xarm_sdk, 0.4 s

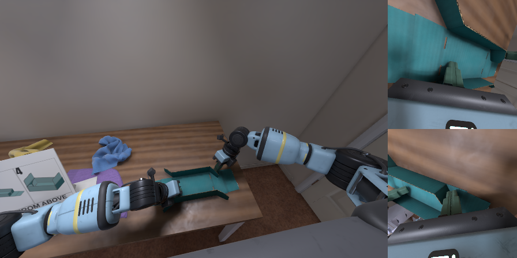R 469 -171 27, -11 39 -92, 40 -83 -40, 0. L 404 12 17, 30 -47 -83, 2 -87 50, 0. Base. Camera 170 -13 587, 73 -12 -68, -17 -99 0
right.set_servo_cartesian([469.1, -171.0, 27.1, -156.5, -3.8, 24.0])
right.set_gripper_position(0)
left.set_servo_cartesian([404.0, 12.1, 16.6, 149.0, -14.7, 9.7])
left.set_gripper_position(0)
base.move(0.0, 0.0, 0.0)

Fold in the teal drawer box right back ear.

right.set_servo_cartesian([444.9, -158.5, 24.9, -156.8, -6.4, 6.3])
right.set_gripper_position(39)
left.set_servo_cartesian([404.0, 12.0, 2.8, 150.0, -14.3, 9.4])
base.move(0.1, 0.1, 0.0)
